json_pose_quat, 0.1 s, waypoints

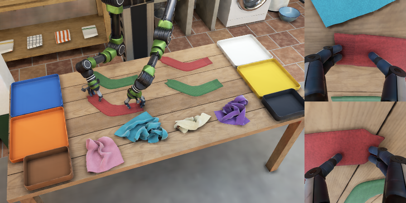R 356 -493 18, 0 0 -100, -93 -37 0, 59, tips 0 -38 145, 12 37 146, -12 37 146. L 539 -287 18, 0 0 -100, -19 -98 0, 59, tips 0 39 145, 12 -37 146, -12 -37 146. Base. Camera 1682 -680 1393, -61 27 -74, 41 91 0
{"right": {"position": [0.356, -0.493, 0.018], "rotation": [0.002, 0.829, -0.559, 0.000], "gripper": 0.059, "thumb": [0.000, -0.038, 0.145], "index": [0.012, 0.037, 0.146], "middle": [-0.012, 0.037, 0.146]}, "left": {"position": [0.539, -0.287, 0.018], "rotation": [0.001, -0.995, 0.095, 0.001], "gripper": 0.059, "thumb": [0.000, 0.039, 0.145], "index": [0.012, -0.037, 0.146], "middle": [-0.012, -0.037, 0.146]}, "base": [0.000, 0.000, 0.000]}

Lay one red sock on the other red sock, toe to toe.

{"right": {"position": [0.356, -0.494, 0.015], "gripper": 0.058, "index": [0.012, 0.038, 0.146], "middle": [-0.012, 0.038, 0.146]}, "left": {"position": [0.539, -0.287, 0.016], "index": [0.012, -0.038, 0.147], "middle": [-0.012, -0.038, 0.147]}}
